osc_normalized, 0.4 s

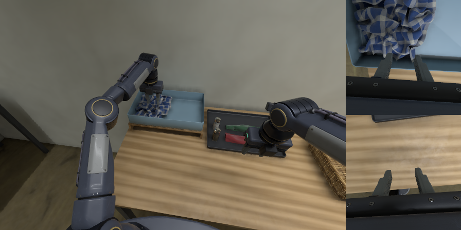R 372 -221 262, 18 0 -98, -3 -100 0, 46. L 668 205 191, 0 0 -100, -3 -100 0, 43. Base. Head 8 45. Camera 54 11 725, 70 10 -71, 14 -99 0

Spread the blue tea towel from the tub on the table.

[0.000, -0.006, -0.001, 0.000, 0.000, 0.000, 0.17, 0.048, -0.154, -0.036, 0.000, 0.004, 0.001, 0.17, 0.000, 0.000, 0.000, 0.000, 0.000]
